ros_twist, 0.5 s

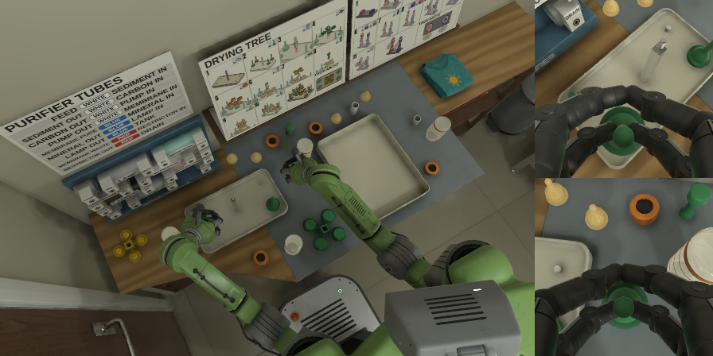R 602 -62 129, 56 9 -82, 16 -99 1, 0, tips 18 -7 143, 18 3 141, -18 10 144, -18 -10 144. L 548 262 209, 42 -40 -82, -69 -72 0, 0, tips 18 6 143, 18 -4 141, -18 -11 145, -18 10 145. Base. Camera 213 228 1397, 29 -15 -95, -47 -88 -1

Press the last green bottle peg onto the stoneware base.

right_twist: {linear: {x: 0.069, y: 0.191, z: -0.023}, angular: {x: 0.00, y: 0.00, z: 0.17}}
right_gripper: {position: 0.000}
right_thumb: {thumb_x: 0.000, thumb_y: 0.000, thumb_z: 0.000}
right_index: {index_x: 0.000, index_y: 0.000, index_z: 0.000}
right_middle: {middle_x: 0.000, middle_y: 0.000, middle_z: 0.000}
right_ring: {ring_x: 0.000, ring_y: 0.000, ring_z: 0.000}
left_twist: {linear: {x: -0.013, y: 0.037, z: -0.170}, angular: {x: 0.00, y: -0.01, z: -0.03}}
left_gripper: {position: 0.000}
left_thumb: {thumb_x: 0.000, thumb_y: 0.000, thumb_z: 0.000}
left_index: {index_x: 0.000, index_y: 0.000, index_z: 0.000}
left_middle: {middle_x: 0.000, middle_y: 0.000, middle_z: 0.000}
left_ring: {ring_x: 0.000, ring_y: 0.000, ring_z: 0.000}
cmd_vel: {linear: {x: 0.000, y: 0.000}, angular: {z: 0.000}}
